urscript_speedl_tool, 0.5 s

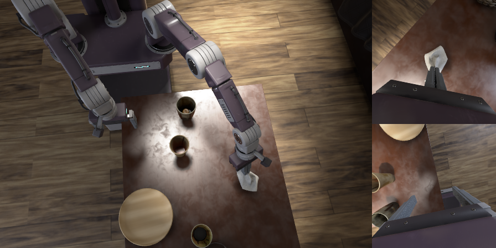R -243 874 302, 0 100 0, -99 0 -11, 110. L 229 986 161, 17 95 -28, -85 0 -53, 2. Camera 1038, 0 94 33, 100 0 0

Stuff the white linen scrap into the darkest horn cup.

speedl(in_tool([0.000, 0.000, 0.000, 0.00, 0.00, 0.00]), a=5) # right
rq_move(0) # right
speedl(in_tool([-0.018, 0.012, -0.127, -0.09, -0.15, 0.30]), a=5) # left
rq_move(255) # left
